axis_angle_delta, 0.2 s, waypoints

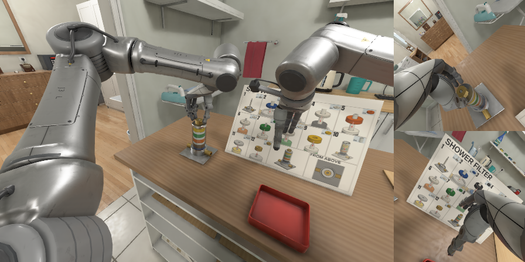R 609 86 1044, 0 0 -100, 100 0 0, 104, tips 9 -10 133, 25 112 135, 7 113 135, -11 113 131. L 580 363 1045, 0 0 -100, -9 -100 0, 38, tips 14 -23 134, 25 -78 135, 7 -78 135, -11 -43 71. Head 35 28. Camera 131 54 1282, 72 51 -47, 58 -81 0

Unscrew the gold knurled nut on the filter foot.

right position: -0.1 0.0 0.1; rotation: 0.57 -0.73 -0.38 0.1
left position: -0.1 0.1 0.1; rotation: -0.01 -0.01 -1.00 21.3; gripper: 3.8; thumb: 0.0 0.0 0.0; index: 0.0 0.0 0.0; middle: 0.0 -0.1 0.0; ring: 0.0 0.0 0.0
